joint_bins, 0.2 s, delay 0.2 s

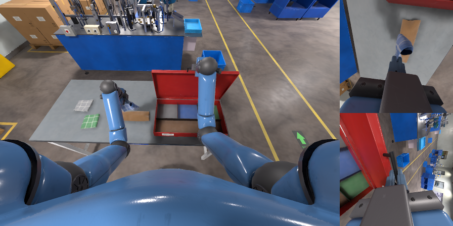R joints -7 32 111 -7 -91 -85, 698 -165 1231, 79 -2 -61, 61 -2 79, 10. L joints 12 21 106 5 -108 -102, 583 304 1045, 33 -2 -95, -94 3 -33, 3. Torso joints 759. Base. Head 0 58. Camera 99 1 1671, 53 0 -85, 0 -100 0

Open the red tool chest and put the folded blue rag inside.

129 135 116 129 134 128 17 128 128 128 128 128 128 0 128 128 128 128 128 128
